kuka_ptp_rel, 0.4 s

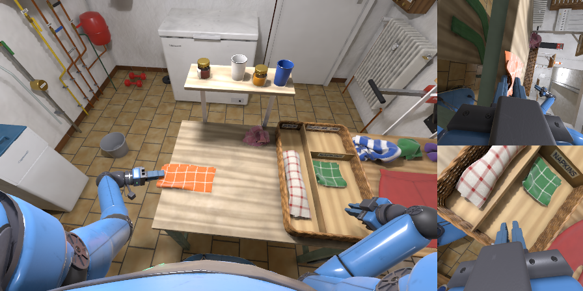R joints 54 -1 122 26 -112 -92, 360 -444 134, 40 15 -91, 73 -66 21, 12. L joints 43 18 51 66 -100 -34, 484 315 15, 38 -87 -32, 0 -34 94, 15. Torso joints 701. Base. Head 6 54. Camera 103 7 817, 58 6 -81, 10 -99 0

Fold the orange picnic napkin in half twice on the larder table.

L: PTP_REL {A1 0.01, A2 0.05, A3 -0.29, A4 -0.02, A5 0.06, A6 -0.17}
L: GRIP(5.5)
